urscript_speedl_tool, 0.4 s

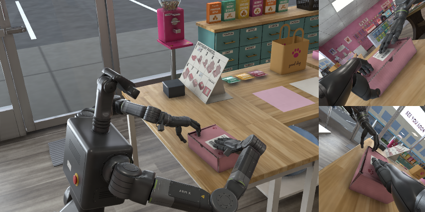R 249 935 1305, -14 96 25, -34 -28 90, 30, tips 55 104 74, 26 144 97, 4 153 102, -17 145 97, -40 123 85. L 104 903 1455, 42 90 5, -90 43 -10, 57, tips 15 -11 124, 21 -83 125, 4 -83 125, -12 -83 122, -28 -85 110. Base. Camera 1738, -2 45 89, 100 5 0

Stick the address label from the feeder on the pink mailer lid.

speedl(in_tool([-0.002, -0.003, 0.016, 0.00, 0.00, 0.00]), a=5) # right
rq_move(176) # right
set_thumb([0.000, 0.000, 0.000]) # right
set_index([0.000, 0.000, 0.000]) # right
set_middle([0.000, 0.000, 0.000]) # right
set_ring([0.000, 0.000, 0.000]) # right
set_little([0.000, 0.000, 0.000]) # right
speedl(in_tool([0.000, 0.000, 0.000, 0.00, 0.00, 0.00]), a=5) # left
rq_move(103) # left
set_thumb([0.000, 0.000, 0.000]) # left
set_index([0.000, 0.000, 0.000]) # left
set_middle([0.000, 0.000, 0.000]) # left
set_ring([0.000, 0.000, 0.000]) # left
set_little([0.000, 0.000, 0.000]) # left
set_base([0.000, 0.000, 0.000])
